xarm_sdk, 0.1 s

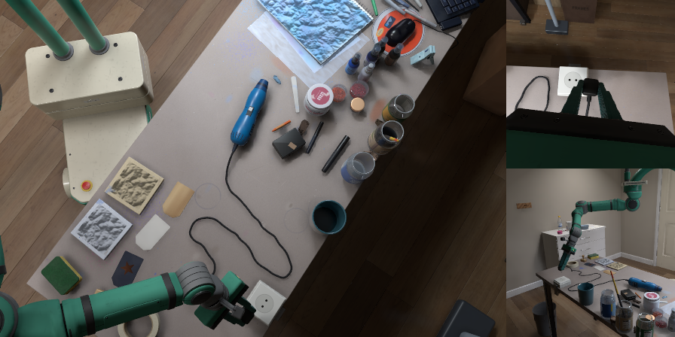R 611 461 107, 40 32 -86, 63 -78 0, 33. Camera 476 495 1353, -19 4 -98, 18 98 1
arm.set_servo_cartesian([611.1, 460.5, 106.7, 179.9, -30.8, 39.1])
arm.set_gripper_position(218)

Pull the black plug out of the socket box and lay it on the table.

arm.set_servo_cartesian([620.1, 419.0, 99.6, 179.9, -30.8, 34.6])
arm.set_gripper_position(3)
